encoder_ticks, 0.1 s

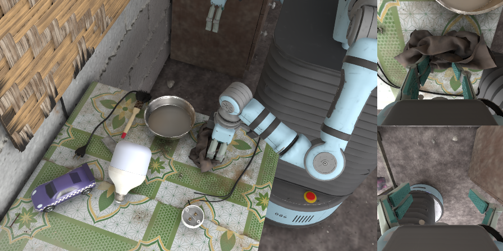R joints 31 0 74 0 -106 0, 454 -212 -11, 0 0 -100, 0 -100 0, 120. L joints -5 44 118 45 -102 20, 292 349 19, 6 -2 -100, 0 -100 2, 55. Torso joints 169. Camera 244 949 949, 13 -56 -82, -95 -32 7
2406,2048,2890,2048,848,2048,120,1994,2546,3389,2566,891,2270,55,169

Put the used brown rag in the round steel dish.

2408,2046,2886,2046,848,2048,120,2004,2535,3368,2551,891,2253,54,169
